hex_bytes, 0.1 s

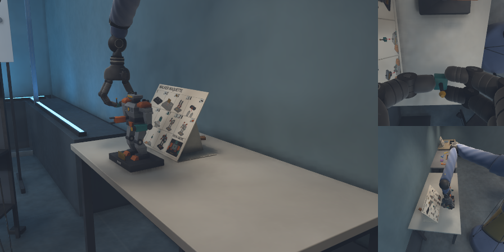R -313 243 1527, -5 100 -2, -87 -6 -49, 11, tips 0 -19 158, 15 14 160, -15 15 160. Base. Camera 437, 0 21 98, 100 0 0

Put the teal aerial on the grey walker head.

8E681F7427F97FE7E7FFF800800800800800800800800800800800800
